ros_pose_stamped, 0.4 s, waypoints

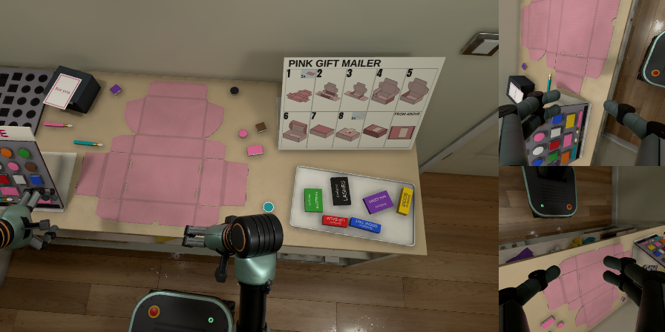R 367 -149 205, 0 47 -88, 0 88 47, 59, tips 0 -39 137, 12 37 138, -12 37 138. L 389 234 188, 47 -6 -88, -87 -18 -46, 59, tips 0 39 137, 12 -37 138, -12 -37 138. Base. Camera 274 -259 1004, 34 5 -94, 13 -99 0
right_pose: {position: {x: 0.3671, y: -0.1494, z: 0.2048}, orientation: {x: -0.001, y: 0.970, z: 0.243, w: 0.001}}
right_gripper: {position: 0.0590}
right_thumb: {thumb_x: 0.0000, thumb_y: -0.0388, thumb_z: 0.1371}
right_index: {index_x: 0.0115, index_y: 0.0373, index_z: 0.1381}
right_middle: {middle_x: -0.0115, middle_y: 0.0373, middle_z: 0.1381}
left_pose: {position: {x: 0.3885, y: 0.2344, z: 0.1878}, orientation: {x: -0.740, y: 0.626, z: -0.207, w: 0.133}}
left_gripper: {position: 0.0593}
left_thumb: {thumb_x: 0.0000, thumb_y: 0.0391, thumb_z: 0.1374}
left_index: {index_x: 0.0115, index_y: -0.0373, index_z: 0.1385}
left_middle: {middle_x: -0.0115, middle_y: -0.0373, middle_z: 0.1385}
base: {forward: 0.0000, left: 0.0000, turn_left: 0.000}

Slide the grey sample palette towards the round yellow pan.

right_pose: {position: {x: 0.3665, y: -0.1494, z: 0.2049}, orientation: {x: -0.001, y: 0.970, z: 0.242, w: 0.001}}
right_gripper: {position: 0.0593}
right_thumb: {thumb_x: 0.0000, thumb_y: -0.0396, thumb_z: 0.1376}
right_index: {index_x: 0.0115, index_y: 0.0383, index_z: 0.1389}
right_middle: {middle_x: -0.0115, middle_y: 0.0383, middle_z: 0.1389}
left_pose: {position: {x: 0.3880, y: 0.2342, z: 0.1879}, orientation: {x: -0.740, y: 0.626, z: -0.207, w: 0.133}}
left_gripper: {position: 0.0599}
left_thumb: {thumb_x: 0.0000, thumb_y: 0.0391, thumb_z: 0.1373}
left_index: {index_x: 0.0115, index_y: -0.0373, index_z: 0.1381}
left_middle: {middle_x: -0.0115, middle_y: -0.0374, middle_z: 0.1381}
base: {forward: 0.0819, left: -0.0014, turn_left: 0.059}
